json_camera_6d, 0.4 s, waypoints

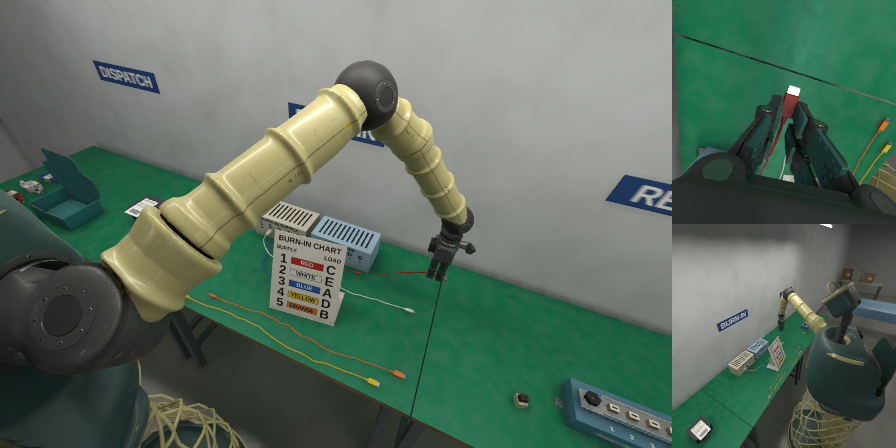R 332 162 1009, -5 76 65, -41 58 -70, 15. Base. Camera 945, 5 -76 -65
{"arm": {"position": [0.332, 0.162, 1.009], "rotation": [0.911, 0.302, -0.280, -0.408, 0.581, -0.704], "gripper": 0.015}, "base": [0.000, 0.000, 0.000]}

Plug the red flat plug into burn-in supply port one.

{"arm": {"position": [0.413, 0.093, 0.907], "rotation": [0.911, 0.301, -0.282, -0.409, 0.580, -0.704], "gripper": 0.000}, "base": [0.000, 0.000, 0.000]}
